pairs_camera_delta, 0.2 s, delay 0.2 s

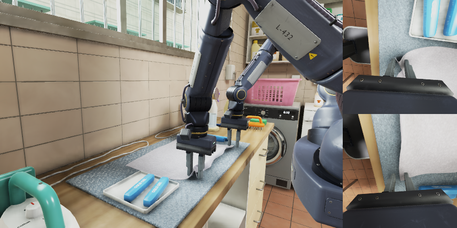R 279 133 930, -1 99 17, -85 -10 51, 24. L 73 181 638, -1 98 18, -86 -10 51, 24. Base. Camera 305, 1 -99 -17

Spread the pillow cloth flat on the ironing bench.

R: position x=+26 y=-14 z=-18 rotation rx=+0.1 ry=+0.1 rz=-0.1 | L: position x=+26 y=-10 z=-17 rotation rx=-0.1 ry=+0.0 rz=+0.0 | base forward=+0 left=+0 turn_left=+0.0
